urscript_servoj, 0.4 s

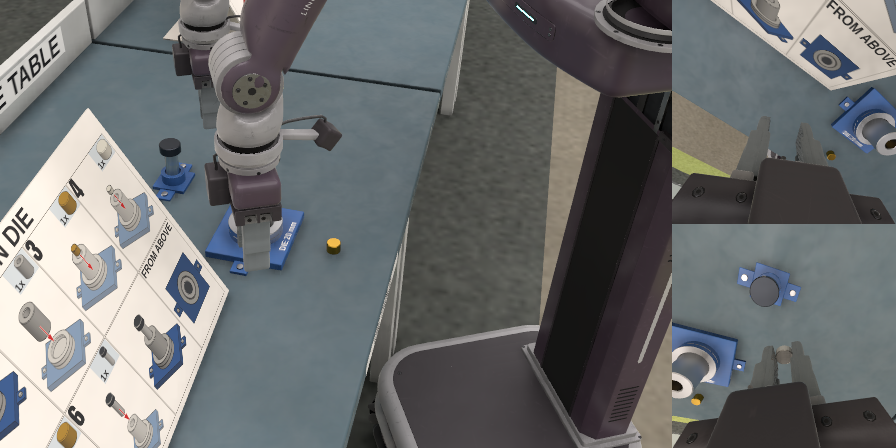R joints -3 59 23 74 -1 24 4, 505 -168 108, 0 -1 -100, 0 -100 1, 18. L joints 0 46 35 69 0 29 0, 504 188 151, 0 0 -100, 0 -100 0, 32. Torso joints 830. Base. Camera 607 899 781, -21 -74 -64, -97 25 3
servoj([-0.0516, 1.0307, 0.3931, 1.2873, -0.0203, 0.4272, 0.0697]) # right
rq_move(205) # right
servoj([-0.0013, 0.7994, 0.6170, 1.2064, 0.0008, 0.5116, 0.0017]) # left
rq_move(169) # left
set_torso([0.830])
set_base([0.000, 0.000, 0.0000])

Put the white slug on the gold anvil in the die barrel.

servoj([-0.2790, 0.9681, 0.4020, 1.3304, -0.0022, 0.4435, 0.2798]) # right
rq_move(213) # right
servoj([-0.0011, 0.7991, 0.6173, 1.2067, 0.0018, 0.5107, 0.0006]) # left
set_base([0.000, 0.000, 0.0006])
